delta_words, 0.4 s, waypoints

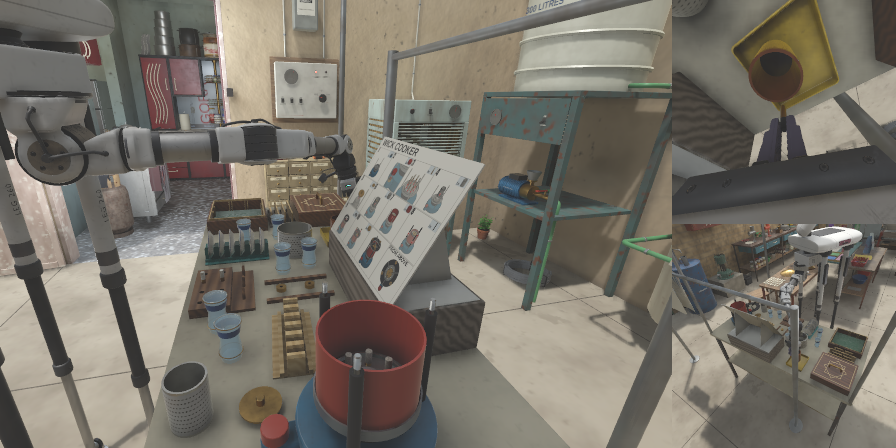R 72 357 1077, 25 97 -2, 6 0 100, 9. Base. Camera 471, 1 35 94, 100 -2 0

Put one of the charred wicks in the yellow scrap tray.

R right 8 down 21 away 3 tipaway 0 close 9 B500500500
